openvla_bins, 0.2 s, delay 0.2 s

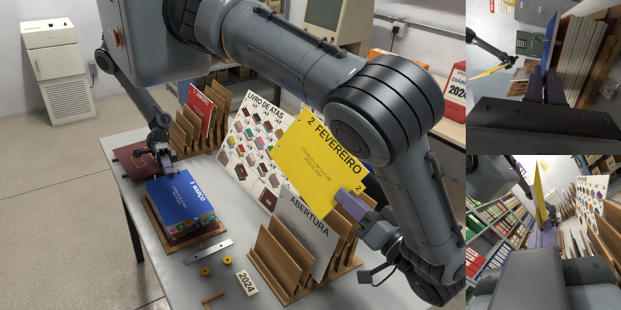R 225 84 693, -53 -58 62, 72 9 69, 4. L -209 65 1130, 36 56 -74, -3 80 60, 10. Base. Camera 773, 0 -82 -57

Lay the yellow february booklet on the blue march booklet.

90 150 126 117 117 145 0 117 110 149 132 131 120 29 128 128 128
